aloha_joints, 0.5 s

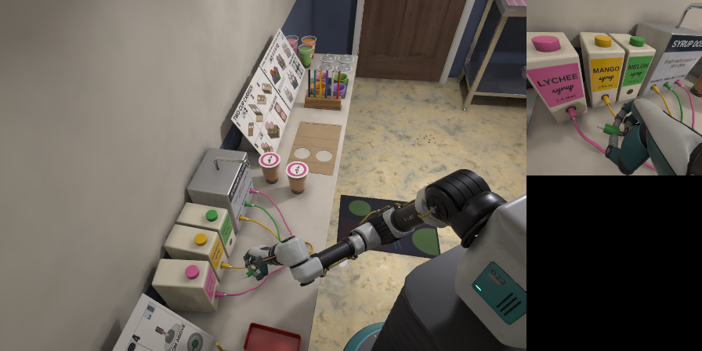R joints -5 26 104 -8 -72 98, 440 -432 90, 44 15 -89, 20 -98 -6, 2, tips 17 35 105, 20 59 107, 7 45 63, -10 42 56, -22 42 51. Torso joints 423. Base. Camera 512 68 1099, -20 -65 -74, -91 40 -10
[-0.081, 0.448, 1.818, -0.131, -1.253, 1.709, 0.02, 0.017, 0.035, 0.105, 0.020, 0.059, 0.107, 0.007, 0.045, 0.063, -0.010, 0.042, 0.056, -0.022, 0.042, 0.051, 0.423, 0.000, 0.000, 0.000]

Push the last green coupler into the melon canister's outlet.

[0.010, 0.454, 1.700, -0.202, -1.427, 1.996, 0.00, 0.020, 0.052, 0.095, 0.022, 0.041, 0.096, 0.007, 0.044, 0.064, -0.010, 0.041, 0.057, -0.021, 0.041, 0.051, 0.423, 0.000, 0.000, 0.000]
